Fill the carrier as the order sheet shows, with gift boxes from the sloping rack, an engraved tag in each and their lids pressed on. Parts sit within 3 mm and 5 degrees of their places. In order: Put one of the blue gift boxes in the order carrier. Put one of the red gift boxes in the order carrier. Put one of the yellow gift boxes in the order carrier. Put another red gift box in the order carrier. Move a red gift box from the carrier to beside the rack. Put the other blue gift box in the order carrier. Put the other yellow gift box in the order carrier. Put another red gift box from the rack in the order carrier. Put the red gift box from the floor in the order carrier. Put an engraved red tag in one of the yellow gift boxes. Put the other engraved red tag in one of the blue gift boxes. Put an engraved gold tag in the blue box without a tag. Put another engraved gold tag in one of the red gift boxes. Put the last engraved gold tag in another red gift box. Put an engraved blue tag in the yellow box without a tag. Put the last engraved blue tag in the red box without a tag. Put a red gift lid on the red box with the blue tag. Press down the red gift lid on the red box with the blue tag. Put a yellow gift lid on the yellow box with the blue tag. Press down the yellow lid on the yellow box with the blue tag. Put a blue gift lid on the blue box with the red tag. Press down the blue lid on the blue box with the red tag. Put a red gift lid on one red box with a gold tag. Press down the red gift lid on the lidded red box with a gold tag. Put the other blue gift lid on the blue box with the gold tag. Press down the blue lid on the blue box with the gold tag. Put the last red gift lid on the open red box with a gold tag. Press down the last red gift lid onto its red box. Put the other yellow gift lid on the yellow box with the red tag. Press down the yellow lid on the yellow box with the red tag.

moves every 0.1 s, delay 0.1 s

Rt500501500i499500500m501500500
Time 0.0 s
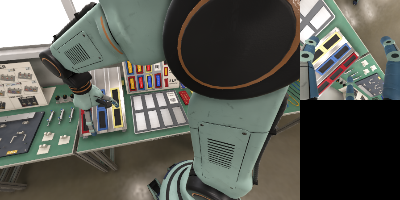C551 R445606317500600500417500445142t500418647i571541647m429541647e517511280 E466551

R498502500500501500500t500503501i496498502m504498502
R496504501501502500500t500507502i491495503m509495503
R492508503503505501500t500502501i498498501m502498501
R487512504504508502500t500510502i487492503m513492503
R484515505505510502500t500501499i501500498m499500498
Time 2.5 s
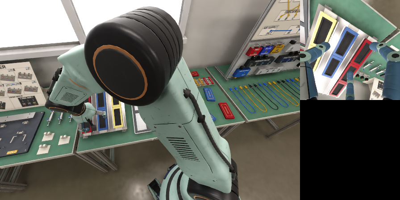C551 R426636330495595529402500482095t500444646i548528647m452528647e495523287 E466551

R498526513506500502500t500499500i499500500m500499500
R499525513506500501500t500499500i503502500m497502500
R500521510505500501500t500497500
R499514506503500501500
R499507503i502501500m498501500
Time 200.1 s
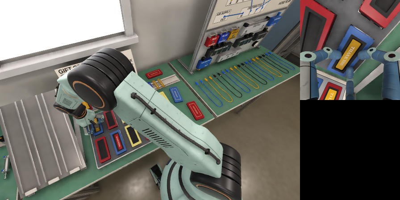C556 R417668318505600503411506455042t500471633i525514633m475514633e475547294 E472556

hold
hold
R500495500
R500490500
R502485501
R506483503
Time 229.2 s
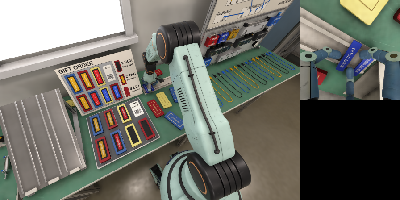C556 R498671394500600500411500455044t500470633i526515632m474515632e518550333 E472556

Rt500507499i495497500m505497500
Rt500512499i490494500m510494500
Rt500502500i497498500m503498500
Rt500501499i497498498m503498498
Rt500502498i497498497m503498497
Ri496498498m504498498
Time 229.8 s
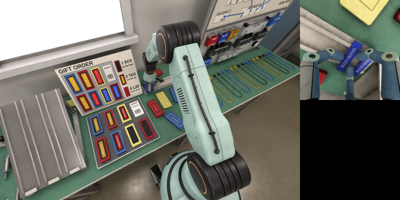C556 R498671394500600500411500455030t500477632i520511632m481511632e518550333 E472556

Rt500502501i498499502m502499502
Rt500498501i498498502m497501502
Rt500499501i501500501m499500501
Rt500502499i499498498m502498498
Rt500505498i497498497m505497497
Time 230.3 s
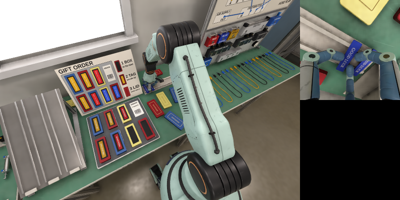C556 R498671394500600500411500455026t500478632i517510632m481511632e518550333 E472556

hold
Ri497498499m503497499
hold
Ri499497500m501497500
hold
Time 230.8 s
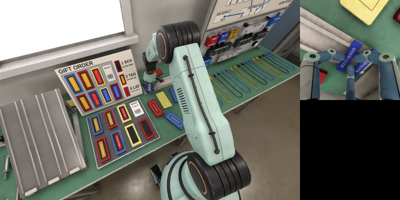C556 R498671394500600500411500455022t500479632i515510631m485510631e518550333 E472556

R500498500
R500496500
R499494500
R499493499i501496499m500497499
R500490499
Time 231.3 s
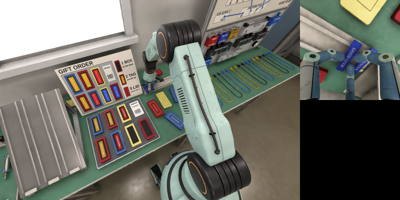C556 R498669394500600500411500455022t500479632i515510631m485510632e518549332 E472556

R501487499
R501485498
R501485494
R502488487500500499500
R502490480
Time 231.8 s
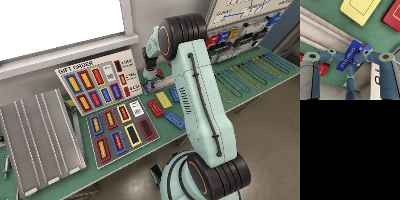C556 R499662392500600500411500455022t500478633i515510631m485510631e519544329 E472556

R502494472500501498500
R501496467501501498500m499497500
R502496462501500498500
R502496460501500498500
R499498458501500498500
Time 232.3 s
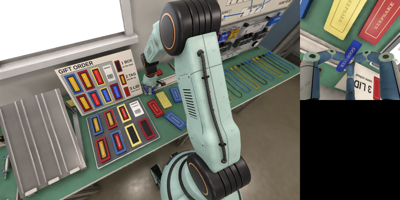C556 R500659375503600502411504455022t500478633i515510631m485510632e519533320 E472556

R495499458500500498500
R492499460
R489500461
R487500461
R484500462
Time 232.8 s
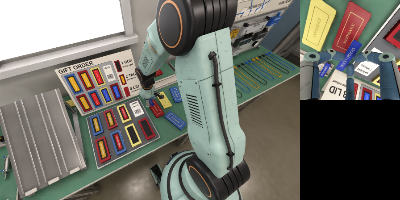C556 R496659353505600503411506456022t500478633i515510631m485510632e517525309 E472556

R483501462
R483501463
R482501463
R481500463
R481501463
